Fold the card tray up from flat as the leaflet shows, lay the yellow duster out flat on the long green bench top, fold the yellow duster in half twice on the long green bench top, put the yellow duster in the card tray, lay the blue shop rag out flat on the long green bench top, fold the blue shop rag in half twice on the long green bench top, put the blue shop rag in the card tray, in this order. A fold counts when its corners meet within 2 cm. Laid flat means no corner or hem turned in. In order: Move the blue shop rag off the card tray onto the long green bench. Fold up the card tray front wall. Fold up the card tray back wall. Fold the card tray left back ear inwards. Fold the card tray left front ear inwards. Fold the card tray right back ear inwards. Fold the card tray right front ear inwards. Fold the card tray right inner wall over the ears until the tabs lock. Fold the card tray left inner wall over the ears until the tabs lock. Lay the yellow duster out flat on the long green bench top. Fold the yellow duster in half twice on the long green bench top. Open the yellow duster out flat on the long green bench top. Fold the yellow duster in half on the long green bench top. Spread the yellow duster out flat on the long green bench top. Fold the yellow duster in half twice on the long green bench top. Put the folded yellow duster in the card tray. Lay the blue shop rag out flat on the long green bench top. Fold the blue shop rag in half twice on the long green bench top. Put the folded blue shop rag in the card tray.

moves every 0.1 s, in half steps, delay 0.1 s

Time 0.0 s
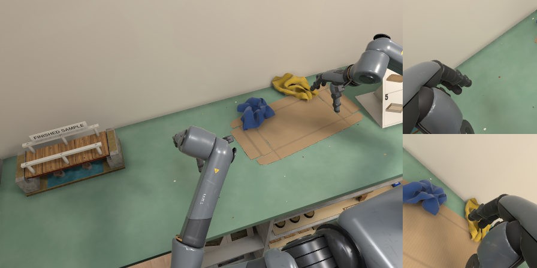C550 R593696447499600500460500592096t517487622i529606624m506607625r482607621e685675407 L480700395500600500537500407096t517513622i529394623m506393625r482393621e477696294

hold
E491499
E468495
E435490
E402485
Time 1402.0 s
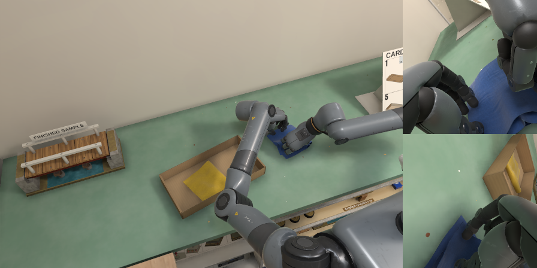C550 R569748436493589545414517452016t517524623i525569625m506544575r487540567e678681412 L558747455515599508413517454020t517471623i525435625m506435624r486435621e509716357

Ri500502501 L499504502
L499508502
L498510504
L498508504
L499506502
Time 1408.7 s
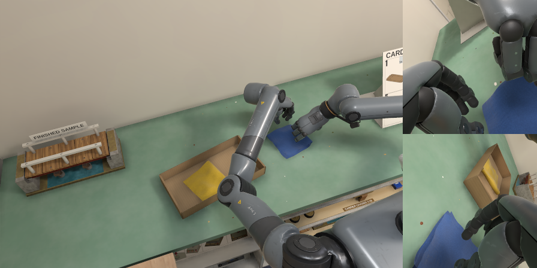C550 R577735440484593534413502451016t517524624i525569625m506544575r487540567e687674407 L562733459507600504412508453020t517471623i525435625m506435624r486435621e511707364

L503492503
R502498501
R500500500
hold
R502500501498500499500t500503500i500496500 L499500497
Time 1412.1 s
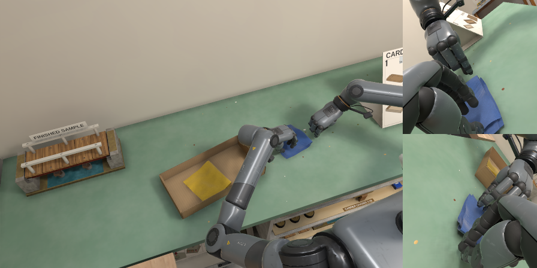C550 R595746449484598510413490452000t515541623i524549624m506545564r487542557e689679405 L563747434526595514416530455020t517471623i525435625m506435624r486435621e501729337

L500508500
L500508500
L500504500
L501504498
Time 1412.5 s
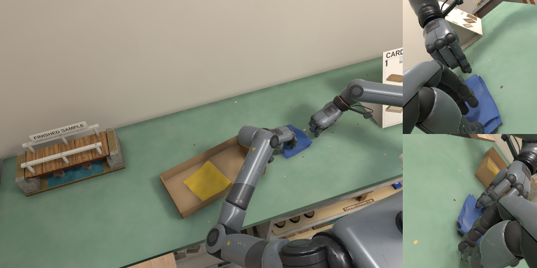C550 R595746449484598510413490452000t515541623i524549624m506545564r486543556e689679405 L563748434526595514416530455020t517471623i525435625m506435624r486435621e501729336

hold
L500504500
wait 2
R498502499 L500502500t500502501
R494504498
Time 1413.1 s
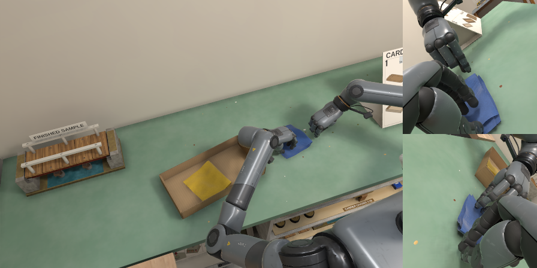C550 R595746449484598510413490452000t515541623i524549624m506545564r486543556e689679405 L563748434526595514416530455019t517470623i525435625m506435624r486435621e501729336

R490506498
R488506497 L500504500
R486506496
R485504494 Lt501503500
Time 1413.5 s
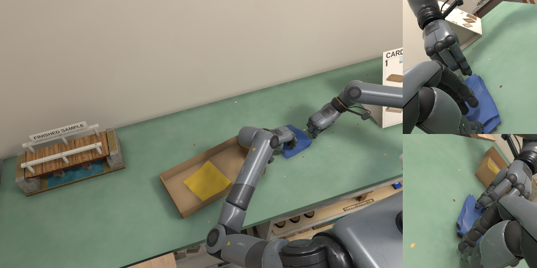C550 R593747448484598510413490452000t515541623i524549624m506545564r486543556e689680405 L563748434526595514416530455019t517470624i525435625m506435624r486435621e501729336

R485502494 L500502500
R486500496
R486500496
R488500497i499485493 Lt500503501
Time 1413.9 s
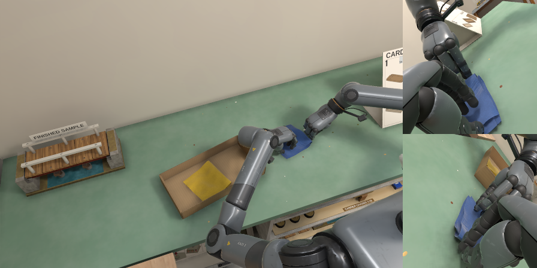C550 R590748447484598510413490452000t515541623i524549624m506545564r486543556e687680406 L563748434526595514416530455020t517471623i525435625m506435624r486435621e501729336

R491500496
R493500497e497494503
hold
hold
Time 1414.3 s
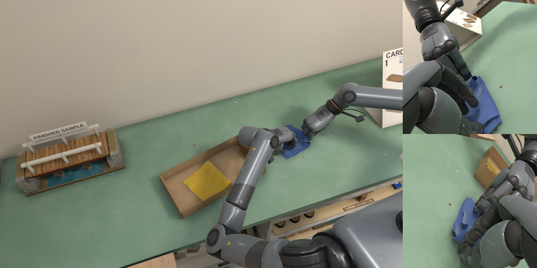C550 R588748447484598510413490452000t515541623i524548624m506545564r486543556e686680407 L563748434526595514416530455020t517472624i525435625m506435624r486435621e501729336

hold
L498488499
L495476502
L488462512499500502500t500501500
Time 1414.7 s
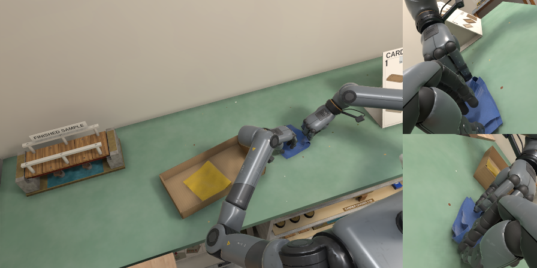C550 R588748447484598510413490452000t515541623i524548624m506545564r486543556e686680407 L563747434526595514416530455022t517473624i525435625m506435624r486435621e501729336

L481456525498500506500t500499499
L477460536496500509500t500498499
L474466541494500510500
L475468544494500510500
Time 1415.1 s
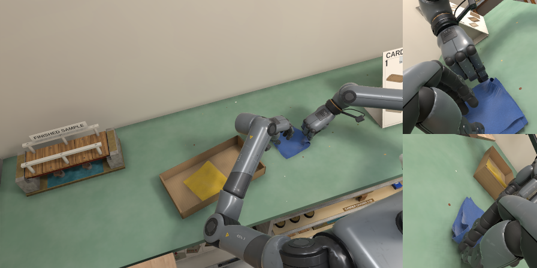C550 R588748447484598510413490452000t515541623i524548624m506545564r486543556e686680407 L558738439522597512414525455021t517472623i525435625m506435624r486435621e500724343

L477470545494500510500
L488478549495500511500
L500486552495500513500
L512492550495500513500
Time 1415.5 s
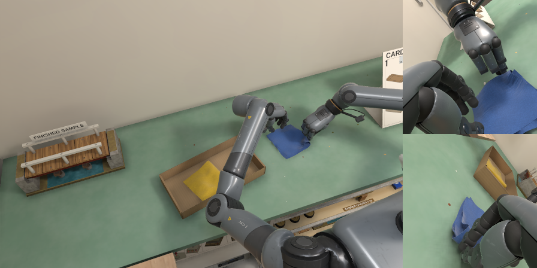C550 R588748447484598510413490452000t515541623i524548624m506545564r486543556e686680407 L555733449514599507413516454021t517472623i525435625m506435624r486435621e502714353

L518496546495500511500
L517500537497500507500
L511498526498500506500
L504498512
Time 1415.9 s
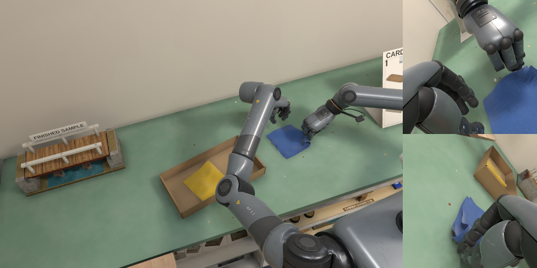C550 R588748447484598510413490452000t515541623i524548624m506545564r486543556e686680407 L558732459507600503412508454021t517472623i525435625m506435624r486435621e510706364

L501498503
hold
hold
R498496499
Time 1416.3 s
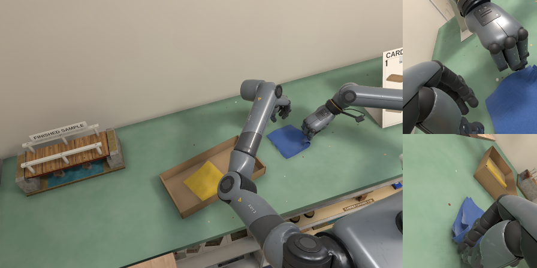C550 R588748447484598510413490452000t515541623i524548624m506545564r486543556e686680407 L558732459506600503412507454021t517472623i525435625m506435624r486435621e512705365

R496490498
R493488497
R489488495
R485490494499500502500
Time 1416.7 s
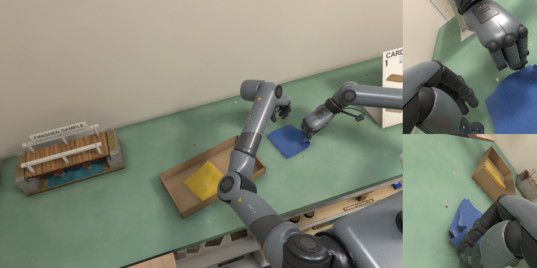C550 R587746446484598510413490452000t515541623i524548624m506545564r486543556e686679407 L558732459506600503412507454021t517472623i525435625m506435624r486435621e511705365

R483492493 L500500500
R483496493
R484500491
R484504491
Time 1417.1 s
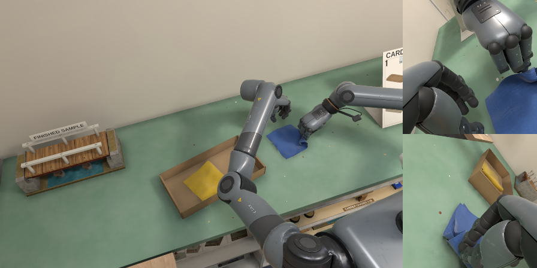C550 R583745445483598509413489452000t515541623i524548624m506545564r486543556e685680408 L558732460506600503412507454021t517472623i525435625m506435624r486435621e511705365

R486506492
R486508492
R485506489
R485506489
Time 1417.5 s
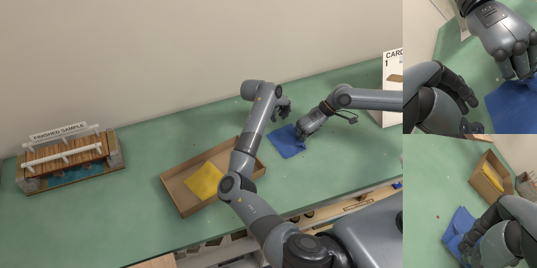C550 R580746443483598509413489452000t515541623i524548624m506545564r486543556e683681409 L558732459506600503412507454021t517472623i525435625m506435624r486435621e512705365

R484504491
R484504491
R486502492
R489502495
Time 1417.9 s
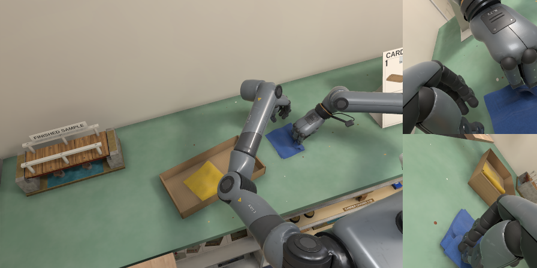C550 R577747441483598509413489452000t515541623i524548624m506545564r486543556e681681410 L558732460506600503412507454021t517472623i525435625m506435624r486435621e512705365

R493502497
hold
hold
hold
R500492500
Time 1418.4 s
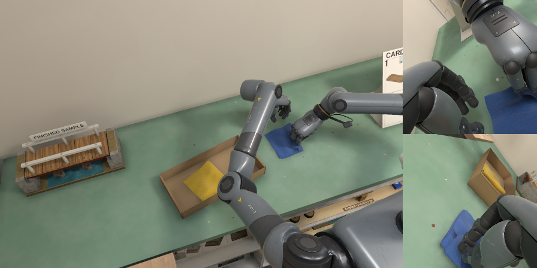C550 R575747440483598509413489452000t515541623i524548624m506545564r486543556e681682411 L558732460506600503412507454021t517472623i525435625m506435624r486435621e512705365

R502484501
R502478501
R498474499e502482501
R493472497
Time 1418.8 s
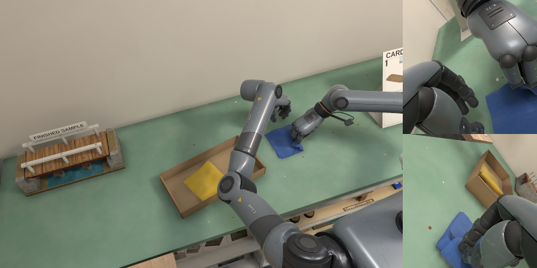C550 R576744440483598509413489452000t515541623i524548624m506545564r486543556e681681410 L558732460506600503412507454021t517472623i525435625m506435624r486435621e512705365

R487476495502500496500
R480484490505500493500
R475492487506500492500
R473498487506500490500
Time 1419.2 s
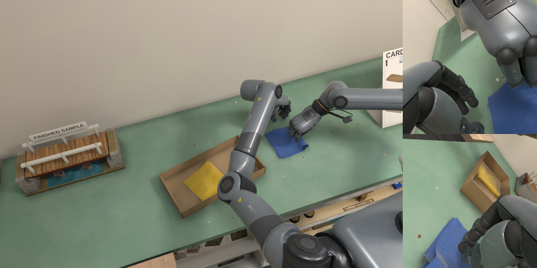C550 R572740439486598512413493451000t515541623i524548624m506545564r486543556e679678411 L558732460506600503412507454021t517472623i525435625m506435624r486435621e511705365

R471500486507500488500i499486494
R474502485507500488500
R478502486506500490500
R482500492505500493500t503506499i500496499m500500501r500500501
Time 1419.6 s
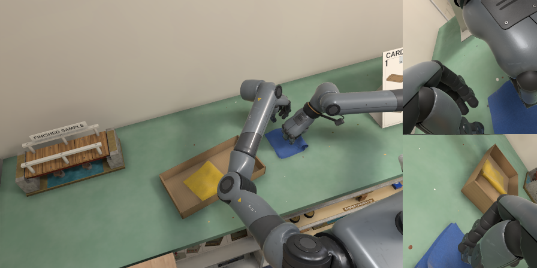C550 R567740436495599516413503451000t514541623i523547624m506545564r486543556e674677414 L558732460506600503412507454021t517472623i525435625m506435624r486435621e511705365

R487502495502500494500t503505499i500498499m500499503r500499504
R494500498t503505499i500499499m500499505r500498505
Rt502503499i500501500m500499506r500498506
Rm500500506r500499505
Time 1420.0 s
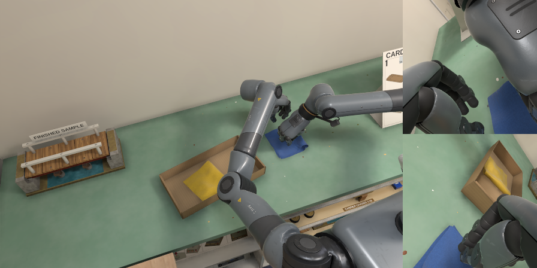C550 R565740435498598518413507451000t515540624i524548624m506544567r487541560e670676416 L558732460506600503412507454021t517472623i525435625m506435624r486435621e511705365

Rm500500505
Rt502506499i500499500r500500502
Rt502507498i500498499m500500501
Rt503508498i500497499
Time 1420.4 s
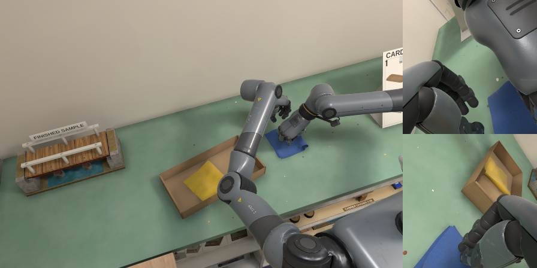C550 R565740435498598518413507451000t515539624i524549624m506544573r487541564e670676416 L558732460506600503412507454021t517472623i525435625m506435624r486435621e511705365

Rt503513496i499489496m500500497r500500498
Rt504517494i499484493r500500497
R504498500502500501500t503512495i499488494r500500498
R513494501505498504500t502498499i500503499m500500501r500500501
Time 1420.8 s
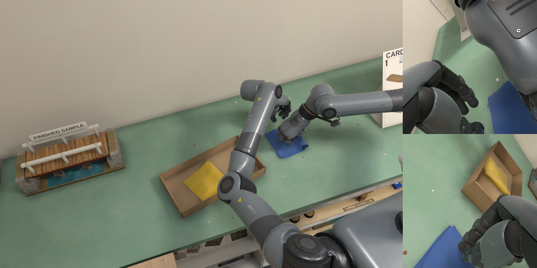C550 R565740435498598518413507451000t514543623i524549624m506544571r487541562e670676416 L558732460506600503412507454021t517472623i525435625m506435624r486435621e511705365

R525490502506498507500t503481501i502520502m500500504r500500504
R535488504509500510500t502476501i502526501
R538488507512500512500i502520501m500500503r500500503
R540494512512500512500e548484472
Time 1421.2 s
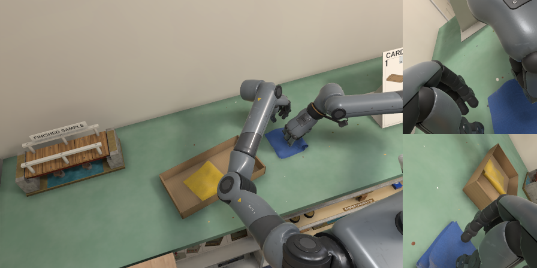C550 R570738436492597524413505451015t517525624i525569626m506544574r487541566e677675413 L558732460506600503412507454021t517472623i525435625m506435624r486435621e511705365

R535496519512500512500
R531500519512500512500
R525502517509498510500
R518502514508500508500
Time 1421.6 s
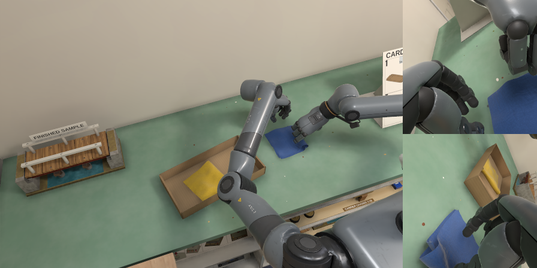C550 R578737440483593533413501451024t516518623i526574625m506544575r487541567e686673407 L558732460506600503412507454021t517472623i525435625m506435624r486435621e512705365

R511500509505500504500
hold
hold
hold
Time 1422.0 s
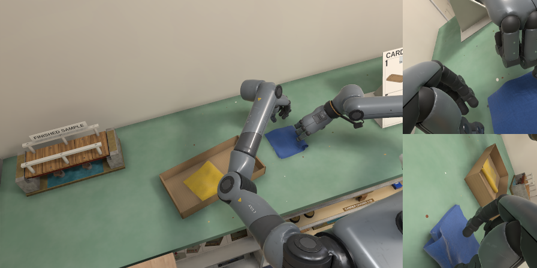C550 R580737442481592535413500451024t516518623i526574625m506544575r487541567e689672405 L558732460506600503412507454021t517472623i525435625m506435624r486435621e512705365

Rt500499501i500504500m500500501
Rt500486501i502518498m500505512r500500505
Rt500466497i504535493m500528534r500510528
Rt500455488i504543487m500565537r497547547
Rt501459483i504536485m500579520r494575536
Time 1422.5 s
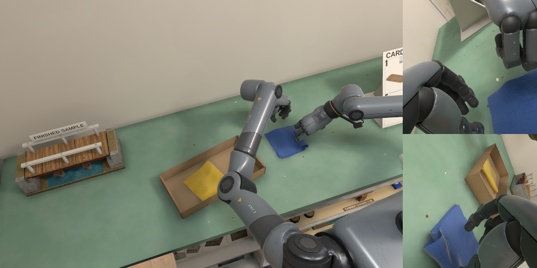C550 R580737442481592535413500451048t516505625i528591624m506549589r487541575e689672405 L558732460506600503412507454021t517472623i525435625m506435624r486435621e512705365

Rt501475484i503524486m500558501r493575512
Rm500527493
Rt499485490m500511495r498517493
Ri500501499m500506497r499510494
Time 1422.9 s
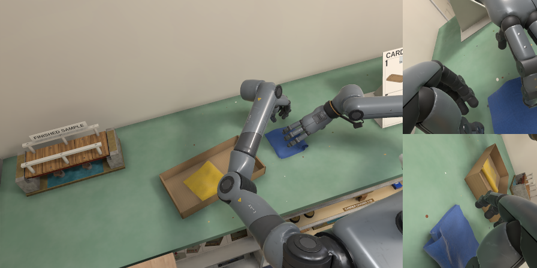C550 R580737442481592535413500451096t519481617i532629607m506625610r481620610e689672405 L558732460506600503412507454021t517472623i525435625m506435624r486435621e512705365

hold
hold
hold
Rt500499499
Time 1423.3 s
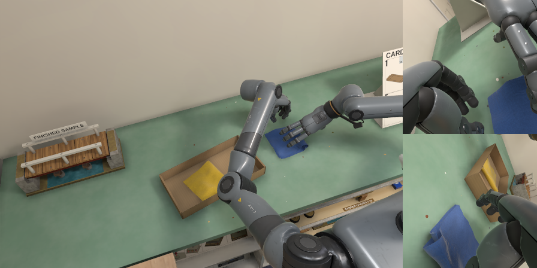C550 R580737442481592535413500451096t517464607i532630606m506631607r480630604e689672405 L558732460506600503412507454021t517472623i525435625m506435624r486435621e512705365

Rt500503502i500497503m500497503r500497503 L502500501t500504500i500496500m500496500r500495500
R500502500496502498500t500506507i499491508m500491508r501491508 L506504500499500502500t500509500i501491500m500490500r499490500
R500504500493504497500t500512510i499489510m500488510r501488510 L513510499499502502500m500491500r499491500
R499506502489504495500t500512507i499488509m500488509r501488509 L522514498497504503500
R499508502486504492500t500513506i498487509m500487508r501487508 L526518500497506503500
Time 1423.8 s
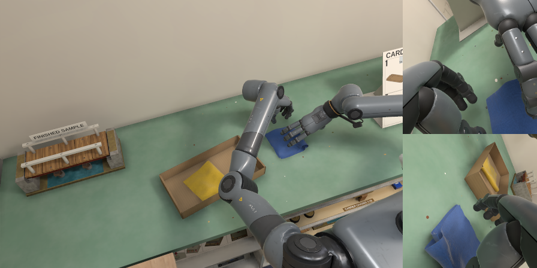C550 R580738442483593532412500453096t517472615i531621614m506621616r481621613e688673405 L560734459505600502411506454037t517480623i526427625m506426624r485426621e512705366

R501510503484506491500i498486508m500487507r501487507 L528518501497506503500
R502510501483506493500i499487507m500488505r501488505 L528518501497506503500
R502508501483506493500i498485504m500489503r501489502 L529518499497506503500
R500508500484506491500t500503502i499488502m500490501r501490501 L529520499497506503500
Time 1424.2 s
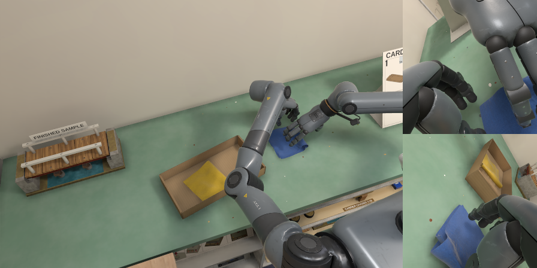C550 R580740442489597521410500456096t517483620i529605624m506606624r482606621e685674408 L566738460503600499409502458039t517481623i526426625m506425624r485425621e517704368

R500508500486506492500t500504502i499490500m500488500r501488500 L526518500
R500508500488504493500t500509503i499494498m500488500r501487500 L522514500499504502500
R499504502491504496500t499512503i499493499m500488500r501488500 L518512499499504502500
R499502502494502498500t499511502i499490500m500488501r501488500 L513508499499504502500
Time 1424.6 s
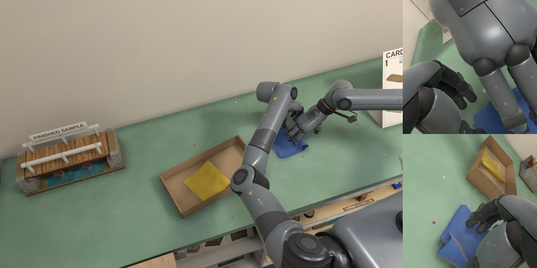C550 R580742442495599511409500459085t517489622i528591625m506592624r484590621e682675410 L571741459501600497408500462039t517481623i526426625m506425624r485425621e521704370

R500502500t500513501i499488500m500488500r501488500
R500500500498500499500t500512500i499489500m500488500r501489500
R500500500t500511500i500496500m500494500r500495500
Rt500510500i500495500m500496500r500497500
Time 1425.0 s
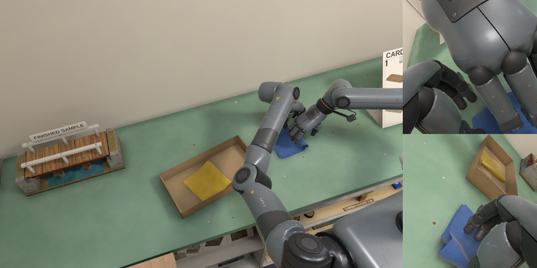C550 R580742442496600509408500460056t517505624i526578625m506577625r485577621e681676410 L572742459501600497407499463039t517481623i526426625m506425624r485425621e523704370

Rt500511500m500498500
Rt500501500i500499500m500499500
Rt500504499i500496499m500498499
R501502498t500503500i500502500m500502500r500502500 L500502500t500503500i500498500m500498500r500498500
R500512500t500504500 L500512500
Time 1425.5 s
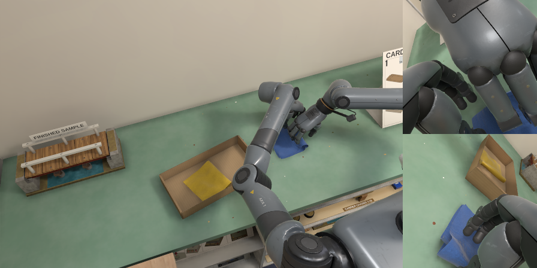C550 R580742442496600509408500460045t517513624i526575625m506575625r485575621e681676410 L572742459501600497407499463039t517481623i526426625m506425624r485425621e523704370

R500522500 L500522500i500498500m500498500
R500526500 L500526500
R500524500e497502503 L500524500
R500514500 L500514500
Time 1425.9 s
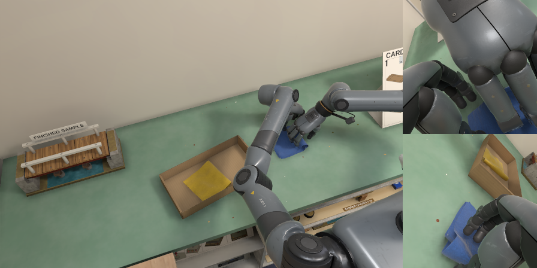C550 R580746442496600509408500460043t517517624i526577625m506577625r485577621e681678411 L572746459501600497407499463043t517483623i526424625m506423624r485423621e523705370

hold
hold
hold
hold
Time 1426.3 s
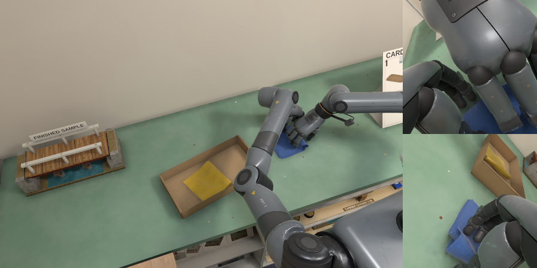C550 R580748442496600509408500460043t517517624i526577625m506577625r485577621e680677411 L572748460501600497407499463044t517483623i526423625m506423624r485423621e524705370

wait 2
R500506500 L500506500
R500512500 L500510500
R500512500 L500512500
R500510500 L500510500
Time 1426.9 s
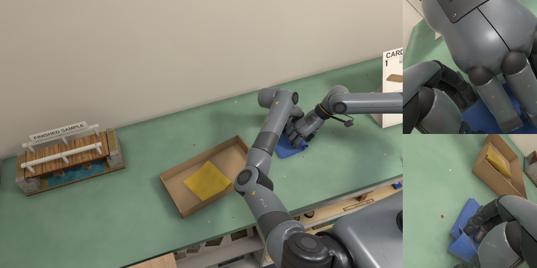C550 R580749442496600509408500460043t517517624i526576625m506577625r485577621e680678411 L572749460501600497407499463044t517484623i526423625m506423624r485423621e524706370

L501510498
L500510500t500500501
R502508501
R502506501i500502500 L497508501
hold
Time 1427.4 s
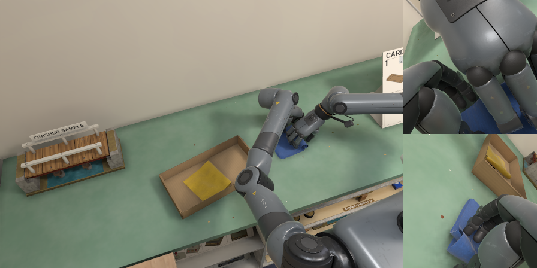C550 R580749442495599509408499460043t517517624i526576625m506577625r485577621e680678411 L572749459500600497407499463044t516484624i526423625m506423624r485423621e524706370

R502506501501500498500i500502500 Lt501499500
hold
R500506500 Lt501500500
L500508500
Ri500502501 L500508500498500499500
R502508501500500500500 L500508500497500501500
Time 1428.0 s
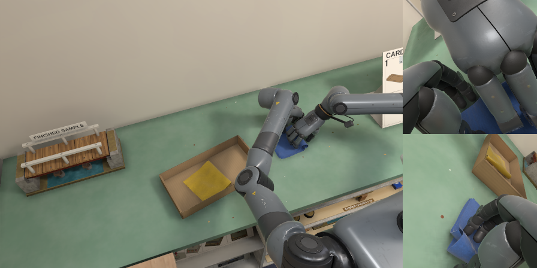C550 R580749442495599509408500460043t517517624i526576624m506577625r485577621e680678411 L572749459500600497407499463044t517483624i526423625m506423624r485423621e524706370

Ri500503501
R502506501
hold
hold
